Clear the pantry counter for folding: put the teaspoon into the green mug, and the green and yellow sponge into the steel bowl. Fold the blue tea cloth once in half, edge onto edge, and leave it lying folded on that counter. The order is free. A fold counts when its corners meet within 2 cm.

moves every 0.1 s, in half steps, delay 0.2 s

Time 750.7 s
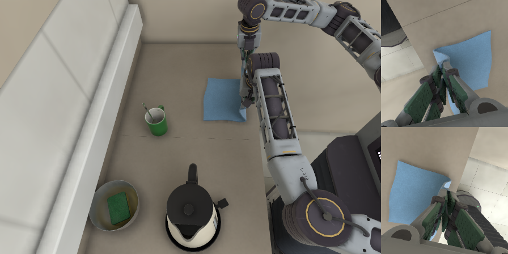C558 R547667433507600498599493491003e636641454 L541674385498597525401495511007e557630272

R436522504502500495500e430504478 L456516500506500503500
R443530505501502493500e439504477 L457520501509502504500
R449536503501502493500e442508475 L462524501509502504500
R453536501501502493500e446510473 L463526500506502503500
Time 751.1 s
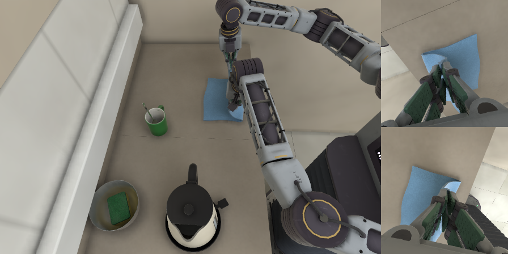C558 R532670434514599498599486491003e619643449 L530677386497595530401493512007e557632272

R458540503501502493500e447498475 L468528500506502503500
R463544503500502491500e451494475 L472532500506500503500
R467544503500502491500e450496473 L477530499505500502500
R470546501501502490500e453506469 L478530498
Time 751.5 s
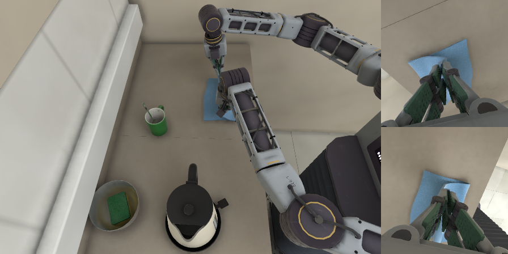C558 R521679435520598497597480489003e607644444 L522683387495594535401490513007e557636271

R473544501502502492500 L481532499
R478540501502502492500 L484528500
R488524500502500495500 L492518498
R499506498
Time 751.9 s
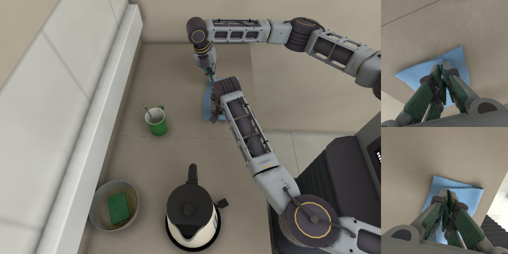C558 R514689436528596496595472488003e598644439 L516690387495593537401490513007e558640273

hold
hold
R503498498
hold
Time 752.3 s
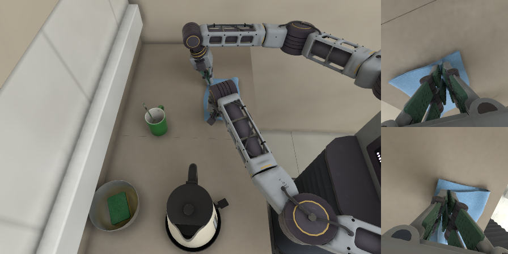C558 R512693436530595496595470488003e595645437 L515693388495593537401489513007e558642273

R502494499
R503478498e491486496 L503490498
R508462498e498474501 L505482497
R520450498e508466509 L511474496
